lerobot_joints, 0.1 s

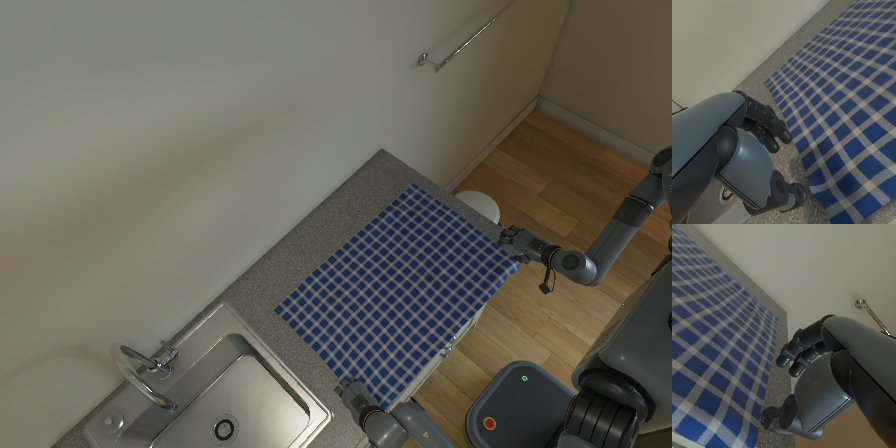R joints 44 70 -103 136 -25 -84 113, 423 -162 978, 38 -12 -92, 92 -5 39, 46, tips 17 15 123, 26 78 124, 6 78 124, -15 78 121. L joints -22 44 16 119 52 -55 -4, 461 458 987, 13 -3 -99, -98 11 -13, 46, tips 17 -15 123, 26 -78 125, 6 -78 125, -15 -78 121. Torso joints 781. Camera 250 567 2276, 42 -30 -86, -71 -70 -11
{"right_j1.pos": 44.1, "right_j2.pos": 69.9, "right_j3.pos": -102.7, "right_j4.pos": 135.6, "right_j5.pos": -25.2, "right_j6.pos": -84.3, "right_j7.pos": 113.0, "right_grip.pos": 48, "right_thumb_x.pos": 16.9, "right_thumb_y.pos": 15.3, "right_thumb_z.pos": 123.2, "right_index_x.pos": 26.4, "right_index_y.pos": 78.0, "right_index_z.pos": 124.3, "right_middle_x.pos": 5.6, "right_middle_y.pos": 78.2, "right_middle_z.pos": 124.2, "right_ring_x.pos": -15.3, "right_ring_y.pos": 77.7, "right_ring_z.pos": 121.2, "left_j1.pos": -22.0, "left_j2.pos": 43.5, "left_j3.pos": 15.8, "left_j4.pos": 118.5, "left_j5.pos": 51.5, "left_j6.pos": -55.4, "left_j7.pos": -4.2, "left_grip.pos": 48, "left_thumb_x.pos": 16.5, "left_thumb_y.pos": -15.0, "left_thumb_z.pos": 123.4, "left_index_x.pos": 26.4, "left_index_y.pos": -77.9, "left_index_z.pos": 124.5, "left_middle_x.pos": 5.6, "left_middle_y.pos": -78.0, "left_middle_z.pos": 124.7, "left_ring_x.pos": -15.4, "left_ring_y.pos": -78.3, "left_ring_z.pos": 120.9, "t1.pos": 781.2}

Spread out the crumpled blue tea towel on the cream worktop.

{"right_j1.pos": 50.1, "right_j2.pos": 73.8, "right_j3.pos": -98.6, "right_j4.pos": 134.0, "right_j5.pos": -11.6, "right_j6.pos": -73.3, "right_j7.pos": 109.9, "right_grip.pos": 49, "right_thumb_x.pos": 17.0, "right_thumb_y.pos": 15.2, "right_thumb_z.pos": 123.3, "right_index_x.pos": 26.3, "right_index_y.pos": 78.2, "right_index_z.pos": 123.9, "right_middle_x.pos": 5.6, "right_middle_y.pos": 78.2, "right_middle_z.pos": 124.2, "right_ring_x.pos": -15.1, "right_ring_y.pos": 78.5, "right_ring_z.pos": 121.5, "left_j1.pos": -13.3, "left_j2.pos": 45.9, "left_j3.pos": 11.6, "left_j4.pos": 112.7, "left_j5.pos": 49.4, "left_j6.pos": -58.6, "left_j7.pos": 0.0, "left_grip.pos": 48, "left_thumb_x.pos": 16.4, "left_thumb_y.pos": -15.2, "left_thumb_z.pos": 123.4, "left_index_x.pos": 26.1, "left_index_y.pos": -78.4, "left_index_z.pos": 124.9, "left_middle_x.pos": 5.6, "left_middle_y.pos": -78.7, "left_middle_z.pos": 124.3, "left_ring_x.pos": -15.0, "left_ring_y.pos": -77.5, "left_ring_z.pos": 120.8, "t1.pos": 781.9}
